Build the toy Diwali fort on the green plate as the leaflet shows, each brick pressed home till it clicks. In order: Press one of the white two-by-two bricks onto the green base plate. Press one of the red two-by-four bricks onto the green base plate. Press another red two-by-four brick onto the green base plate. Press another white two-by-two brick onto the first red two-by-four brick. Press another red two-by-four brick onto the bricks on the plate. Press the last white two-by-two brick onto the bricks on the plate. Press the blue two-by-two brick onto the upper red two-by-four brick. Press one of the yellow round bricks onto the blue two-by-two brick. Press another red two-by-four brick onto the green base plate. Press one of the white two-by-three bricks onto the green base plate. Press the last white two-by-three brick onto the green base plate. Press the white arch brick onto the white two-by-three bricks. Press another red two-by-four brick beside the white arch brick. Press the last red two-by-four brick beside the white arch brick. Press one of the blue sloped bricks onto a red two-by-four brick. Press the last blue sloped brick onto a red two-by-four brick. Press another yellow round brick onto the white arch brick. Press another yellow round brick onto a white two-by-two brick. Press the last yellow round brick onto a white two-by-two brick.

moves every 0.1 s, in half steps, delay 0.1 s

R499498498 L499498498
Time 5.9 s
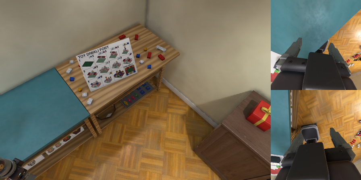C556 R371725280500600500592500461094e347622233 L282733313500600500592500461094e260625270

B502499500
B506497500
B511494500
B517491500
B523488500
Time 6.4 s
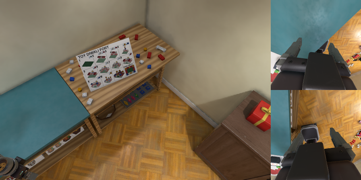C556 R374725283500600500592500461094e349623235 L284733315500600500592500461094e262625272

B529485500
B534483501
B538480501
B543477500
B547475500
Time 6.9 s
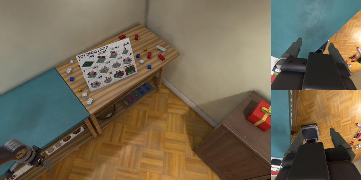C556 R389725296500600500592500461094e363623247 L300733328500600500592500461094e276625284

B551474501
B555472501
B558470501
B559469501
B562467500
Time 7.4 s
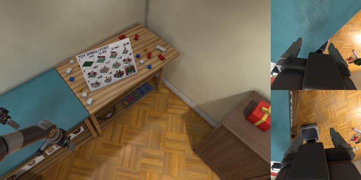C556 R414725317500600500592500462094e387623268 L325733349500600500592500462094e300625304

B563467500
B564467501
B565466501
B565466501
B564466500
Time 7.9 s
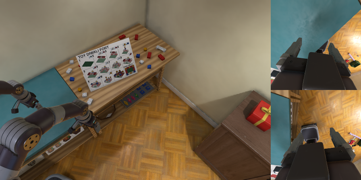C556 R444725342500600500592500462094e417622293 L355733374500600500592500462094e330625329

B563467500
B561468501
B559469501
B557471501
B554472500
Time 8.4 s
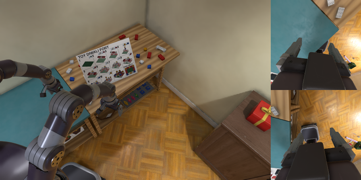C556 R473725367500600500592500462094e446622317 L384733399500600500592500462094e359625353

B550474500
B545476501
B541478501
B537481500
B532484500
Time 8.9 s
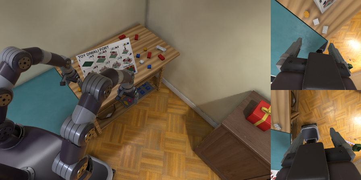C556 R495725385500600500593500462094e469622336 L405733417500600500593500462094e382625372

B526486500
B520489500
B515492500
B510495500
hold
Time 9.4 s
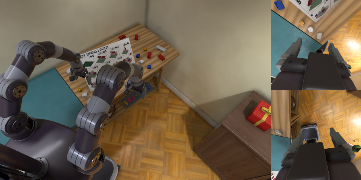C556 R505725394500600500593500462094e480622346 L416733425500600500593500462094e393625382

hold
hold
hold
hold
hold
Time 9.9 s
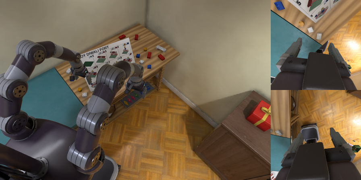C556 R505725394500600500593500462094e481622347 L416733426500600500593500462094e394625383

R503500486500502500500 L491510499500496500460
R509500467500504500500 L482526498500492500460
R520508441500512500500 L476554499500480500460
R528520418500522500500 L471580498502468499485
R536530405500530500500 L470602499502460499500
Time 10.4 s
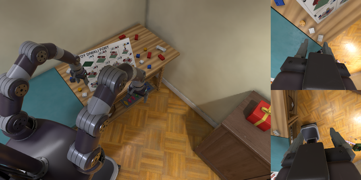C556 R508727385500600500590500456094e483620344 L412742426500600499596500472046e394629386

R540540397500532500500 L471612503502456499500
R539546395500534500500 L476606499502458499500
R538550393497534499500 L483594496502462499500
R535550392497534499500 L490568495502474499500
R535552390499536498500 L494542500502488499500
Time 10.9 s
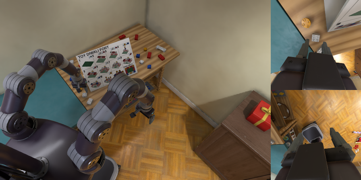C556 R519739357499600500572501431094e493620334 L406770426500600499600500509046e393649395

R537548391499536498500 L498518501
R538544393497534499500
R538534398497530499500
R533524408499526498500 L497498499
R523512431499518498500 L497498499
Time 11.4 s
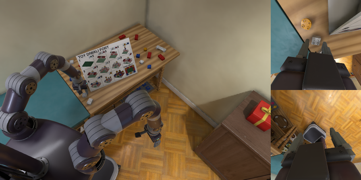C556 R528751329499600500548501412094e507627321 L406773426500600500599500512046e393654397

R513504456
R505498479
hold
R499498498
R499498498500500500500
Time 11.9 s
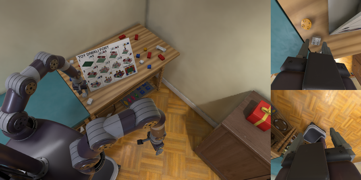C556 R531752322500600500543500410094e511628314 L406773426500600500599500511046e393654397

hold
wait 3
L497498499
R497496499
hold
L497498499
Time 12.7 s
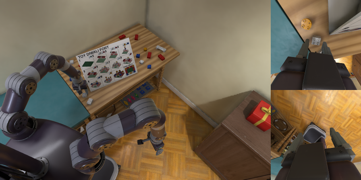C556 R531752321500600500543500410094e511628314 L406773426500600500599500511046e393654397

R497498499
hold
L499504498500498500500
L499516498
L499524498
L499528498
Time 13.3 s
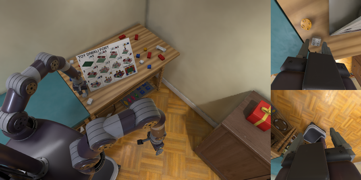C556 R531752321500600500543500410094e511628314 L406776426500600500599500512046e394655397

L500522500
L499514498
hold
L497500499
L498498501500500500460
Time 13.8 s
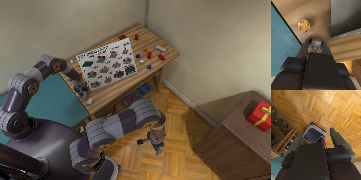C556 R531752321500600500543500410094e511628314 L406780426500600500599500512046e394660398

L498500501500500500460
L499500498500500500460
hold
hold
L497500499
hold
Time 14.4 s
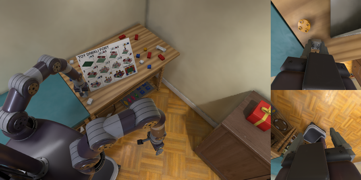C556 R531752321500600500543500410094e511628314 L406780426500600500599500512031e394660398

hold
L492488497
L481476495
L455466489500506500500
L426462481500512500500
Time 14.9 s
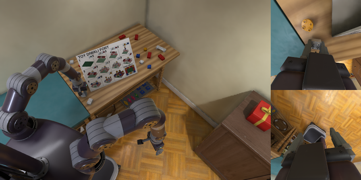C556 R531752321500600500543500410094e511628314 L403777426500600500599500512031e393658397

L405468477500518500500
L393476473498522501500
L386480471499524503500
L386482471501526502500
L385486469501526502500
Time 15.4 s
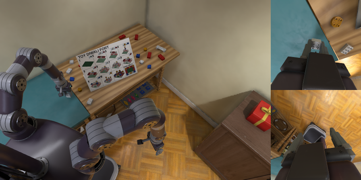C556 R531752321500600500543500410094e511628314 L377770420501600500600499493031e376647397

L385488467499526503500
L383492468499526503500
L382494473499524503500
L382494473499524503500
L383494470500526500500
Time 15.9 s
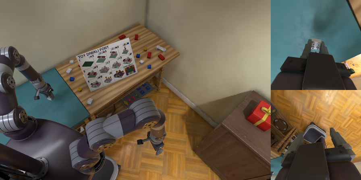C556 R531752321500600500543500410094e511628314 L346767412500600500595500470031e352643394

L385494467500526500500
L385494467499526503500
L383494470500524504500
L384492472499524503500
L391494473501522502500
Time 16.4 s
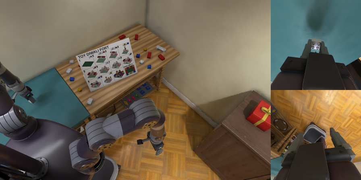C556 R531752322500600500543500410094e511628314 L315766405501600500585500448031e329643386

L406500474501516502500
L433500481499510503500
L459500488
L481498495
hold
